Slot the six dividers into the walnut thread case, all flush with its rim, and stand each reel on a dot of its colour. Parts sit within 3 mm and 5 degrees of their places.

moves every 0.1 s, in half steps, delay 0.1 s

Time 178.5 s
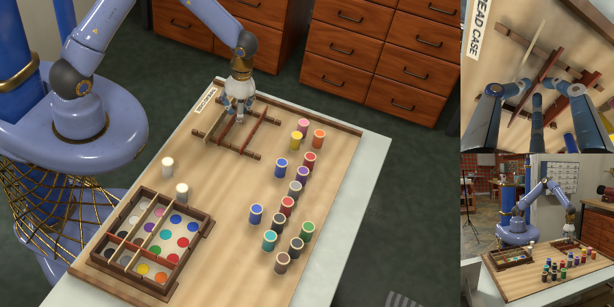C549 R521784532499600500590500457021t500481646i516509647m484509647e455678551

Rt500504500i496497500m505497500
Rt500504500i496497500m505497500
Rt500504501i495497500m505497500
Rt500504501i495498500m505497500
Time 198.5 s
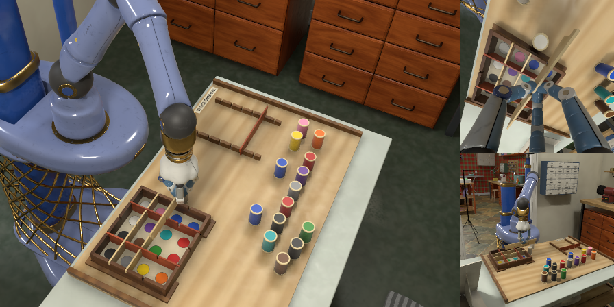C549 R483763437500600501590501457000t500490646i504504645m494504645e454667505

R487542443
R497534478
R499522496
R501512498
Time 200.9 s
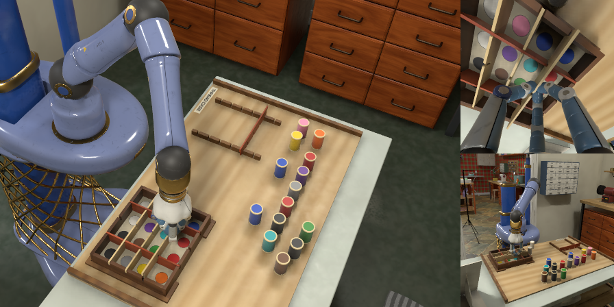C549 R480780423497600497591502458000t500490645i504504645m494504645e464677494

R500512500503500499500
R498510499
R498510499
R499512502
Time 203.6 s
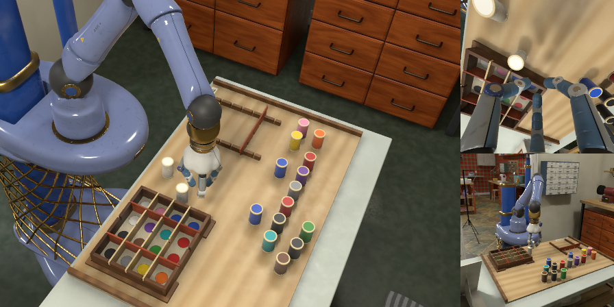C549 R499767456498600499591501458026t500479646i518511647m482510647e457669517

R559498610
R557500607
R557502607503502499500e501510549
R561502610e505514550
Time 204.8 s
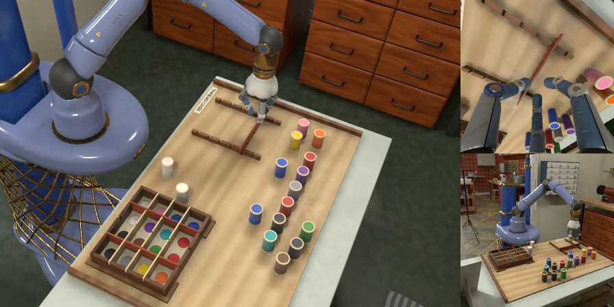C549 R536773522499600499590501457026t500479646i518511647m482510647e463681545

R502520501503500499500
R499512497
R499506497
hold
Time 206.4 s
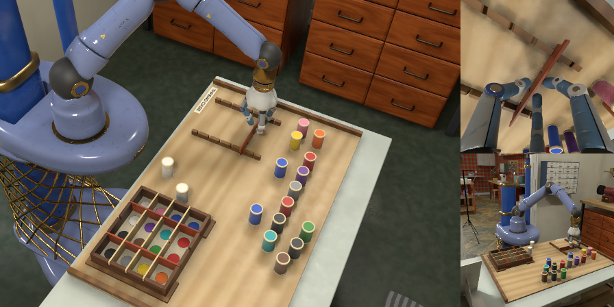C549 R536784522499600500590501457023t500480646i517510647m483510647e467686546

Rt500504501i495497500m505497500
Rt500504501i495497500m505497500
Rt500505500i495497500m505497500
Rt500506499i495497499m505497499
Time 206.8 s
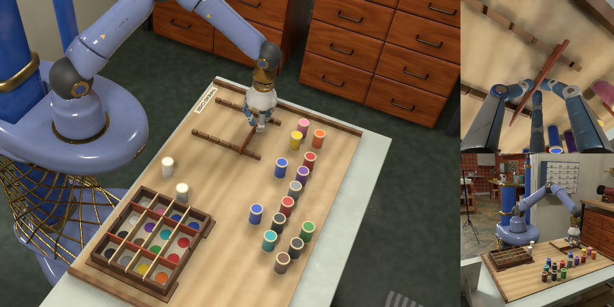C549 R536784522500600500590501457010t500486647i511507647m489506647e467686546

Rt500506499i495497499m505497499
Rt500501500i499499500m503498500
Rt500510494i488492492m512492492
Rt500520488i476485481m523486481
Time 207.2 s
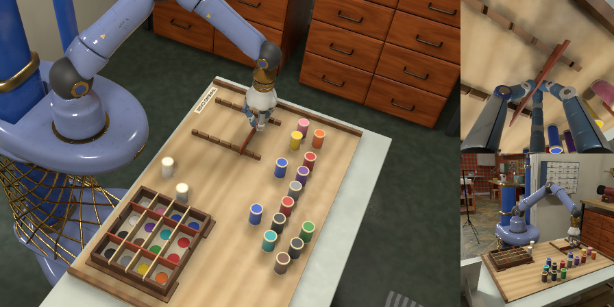C549 R536784522500600500590501457004t500488647i508505647m493505647e467686546

Rt500527481i470481471m530482471
Rm529482473
R500496500t500525483i471482473
R500486500
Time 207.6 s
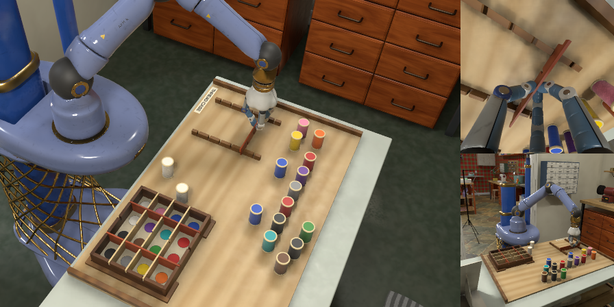C549 R536784522499600500590501457000t500490646i505504645m495504645e467686546

R500470500
R498446499
R496426494e476474496
R479420468500506500500
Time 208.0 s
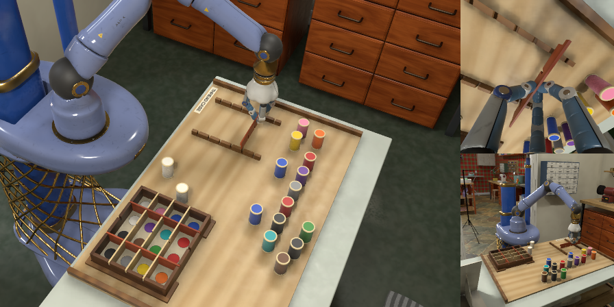C549 R536775522500600500590500457000t500490646i505504645m495504645e465683545

R461428439499516502500
R448454414499526502500
R440482400499536502500
R434496392499544502500e483478474
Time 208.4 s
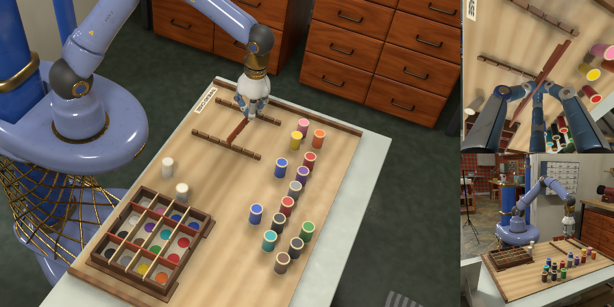C549 R525763505500600501581500441000t500490646i505504645m495504645e456673539

R433498391500550500500e489484477
R430498393499556502500
R428500392499560502500
R432500393497560501500
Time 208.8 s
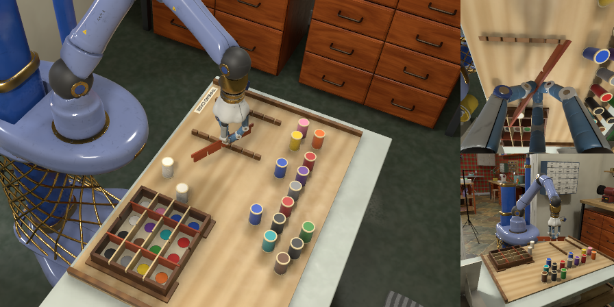C549 R512762484500600501555501417000t500490646i505504645m495504645e454670534

R432500393497562501500e515504473
R433502391499562502500e527510469
R434504392499560502500e532514460
R435504390497558501500e533516452
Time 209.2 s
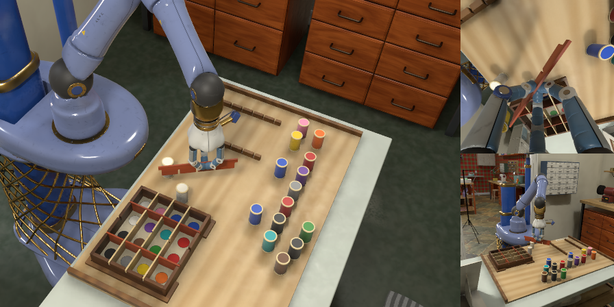C549 R496763461500600501511501401000t500490646i505504645m495504645e457670527

R434502394497554501500e530518447
R433500396498548499500e529518438
R435502397498542499500
R439520404499534502500
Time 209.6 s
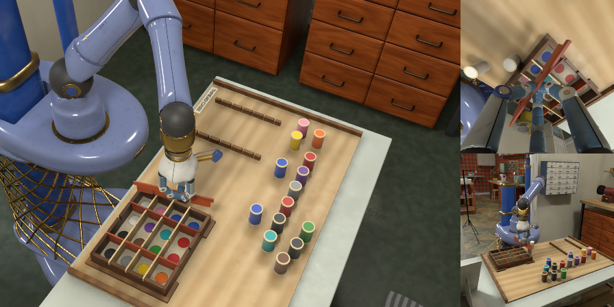C549 R480763435501600501468501405000t500490646i505504645m495504645e465674510

R448536420499526502500
R468538450498514499500
R488532479
R497522497
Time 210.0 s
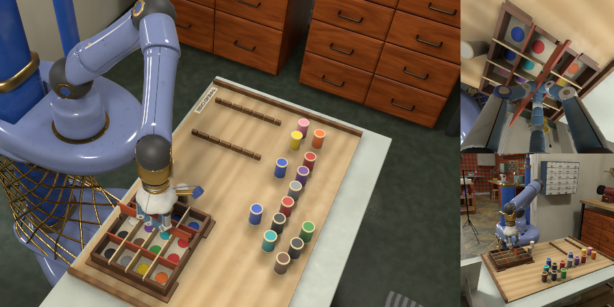C549 R472770423500600501457501410000t500490646i505504645m495504645e468679500

R501514498
R502506501
hold
hold
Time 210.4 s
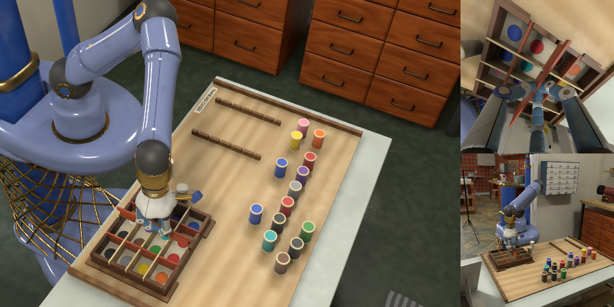C549 R472773423500600501457501410000t500490646i505504645m495504645e468680498

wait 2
R499504502
R499508504499500502500
R499510504
R499510504501498503500
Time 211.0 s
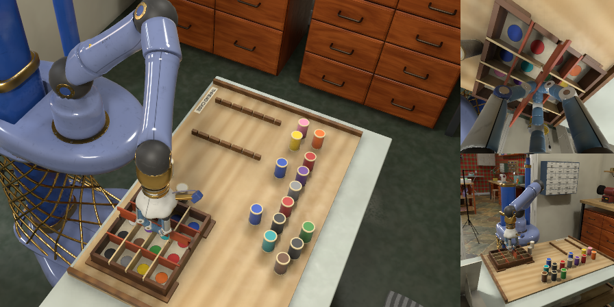C549 R472774424500600500457500410000t500490646i505504645m495504645e469680499

R499510504
R499510502501500503500e510510501
R500508500e511512499
R500510500
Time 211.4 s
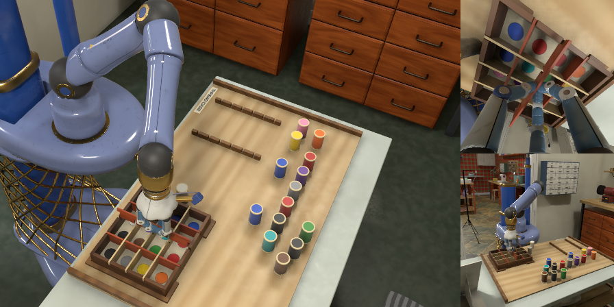C549 R472776424498600501458500409000t500490646i505504645m495504645e470681499

R500510500
R502510501501500503500
R503508499
R505506497500500500500
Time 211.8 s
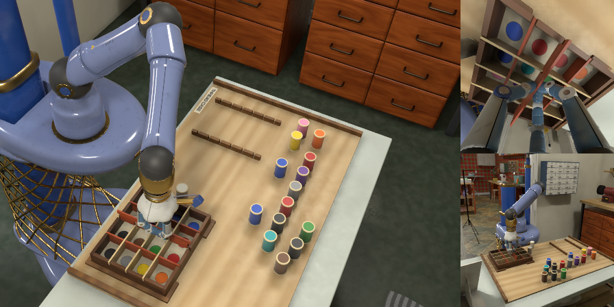C549 R472778424497600502458500409000t500490646i505504645m495504645e472683498

R503504499499500497500
R500506500497500495500
R497508501
R497508501499500497500
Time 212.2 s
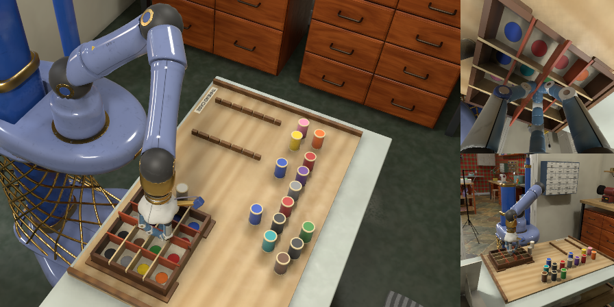C549 R472780424499600501458500409000t500490646i505504645m495504645e471683498

R497510501499500497500
R499514502
R500518500
R501500498
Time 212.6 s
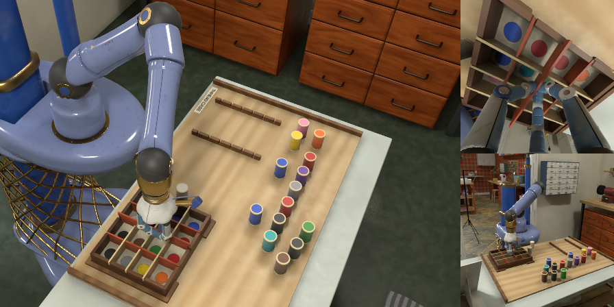C549 R472780424501600500458500409000t500491645i505504645m495504645e471682498

R500498500
hold
hold
hold
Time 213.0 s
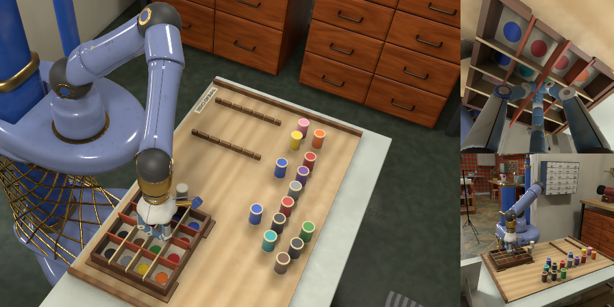C549 R472780424500600500458500409000t500491645i505504645m495504645e471682498

hold
R499488502
R500474500
R503468499500502500500
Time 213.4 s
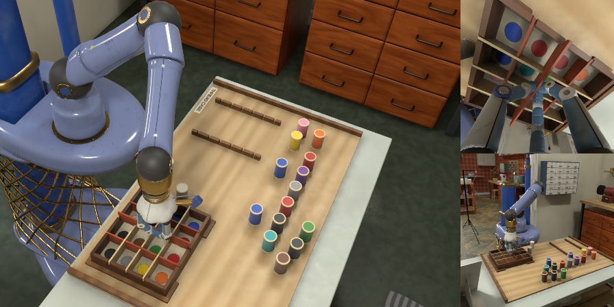C549 R472778424500600500458500409000t500491645i505504645m495504645e470681498

R503472499
R503482499
R500490500
hold
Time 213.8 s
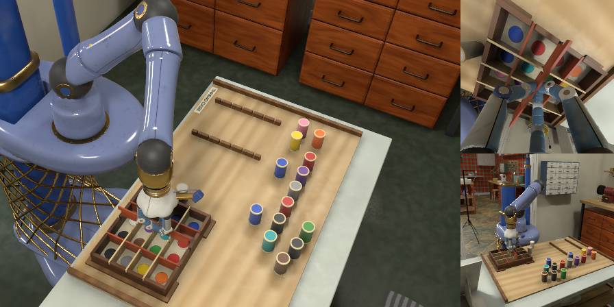C549 R472774424500600500457500410000t500491645i505504645m495504645e469680499

hold
R501500498
hold
hold
hold
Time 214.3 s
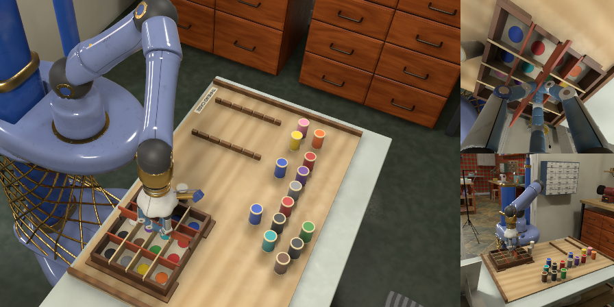C549 R473773424500600500457500410000t500491645i505504645m495504645e469680499

R498502499
R496506501499498504500
R496508501496498505500
R498508499496500505500
R500510500499500504500
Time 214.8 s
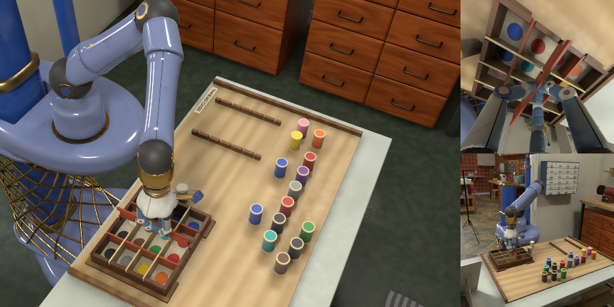C549 R472775424498600499458498409000t500491645i505504645m495504645e469680500

R500510500
R500510500
R500510500501500503500
R502510501
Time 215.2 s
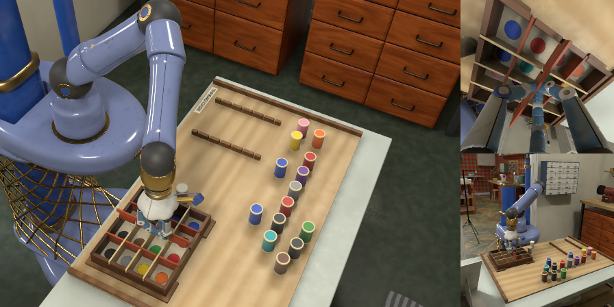C549 R472777424496600499458497409000t500491645i505504645m495504645e471682499

R503508499
R503506499
R503506499
R501506498499500497500
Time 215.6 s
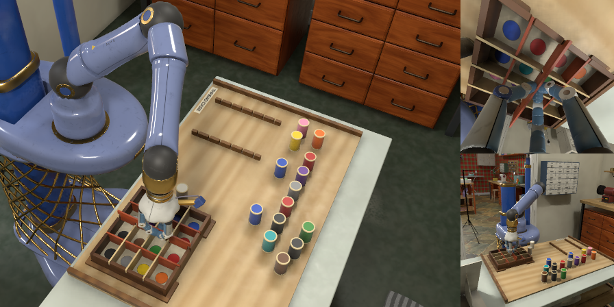C549 R472779424495600499458497409000t500491645i505504645m495504645e472683499

R499506497497500495500
R498508499497500495500
R497510501
R499510502499500497500
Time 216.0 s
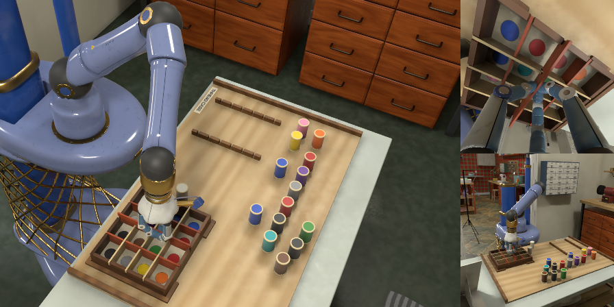C549 R472781424498600498458497409000t500491645i505504645m495504645e471682498

R500510500
R500508500
R500510500
R500510500
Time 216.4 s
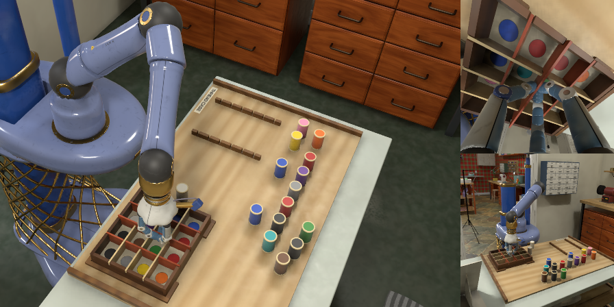C549 R472783424499600497458497409000t500491645i505504645m495504645e471683498

R500506500
hold
hold
R498504499t500513493i484490489m516490489
Rt500501500i499500500m501500500
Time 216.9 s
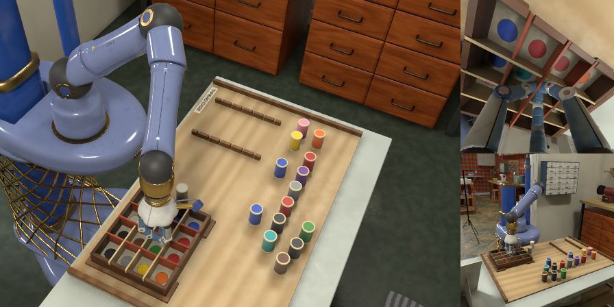C549 R472783424499600497458497409000t500491645i505504645m495504645e472683498

R497502497t500499500i500501500m499501500e505506497
Rt500499499i501501499m498501500
R495500496t500499499
R495498496t500499499i501501499m497502500
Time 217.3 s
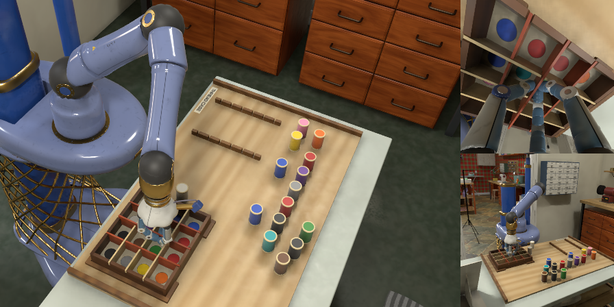C549 R472784423499600497458497409003t500487646i507505646m495505645e472684498

R497488497t500494500i506504500m489505501
R499476497t500493500i507504501m487506502
R501456498t500494500
R509442499i505502501m495502501
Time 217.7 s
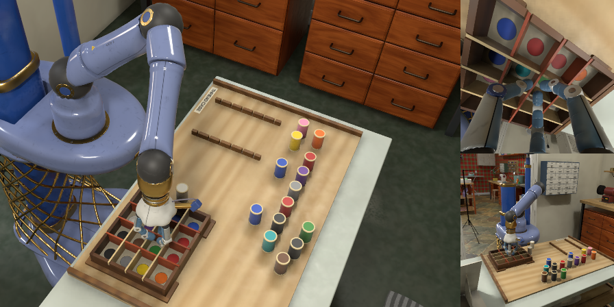C549 R471781423499600497458497409016t500481646i512508646m487508645e471683498

R547450499500498500500t500493500i508504500m494503500
R592466496499496497500t500491500i511506500m492505500
R619484497497492495500e528530505
R623496498496488492500e531536502
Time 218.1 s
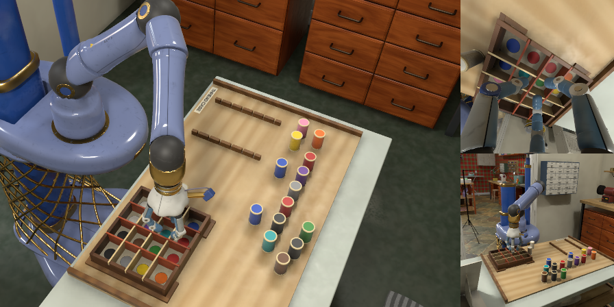C549 R482770422500600496459497409034t500473646i521512646m479512646e471682501

R625502497494486492500m498501500
R624502494493486489500
R624502494494484487500
R626502495494484487500
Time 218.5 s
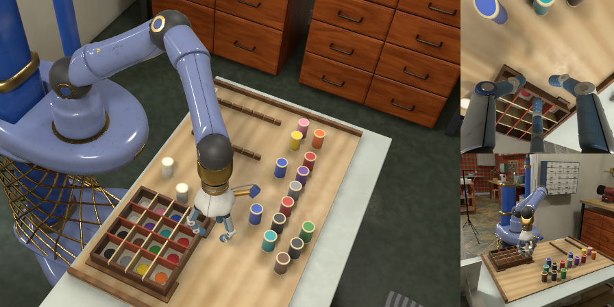C549 R509770421505600493468495405044t500470646i526515646m475515646e477690499

R622500494494486487500e524548472
R618500494496486488500e522554465
R611500494497488491500e518558453
R603502494497492491500e512562443
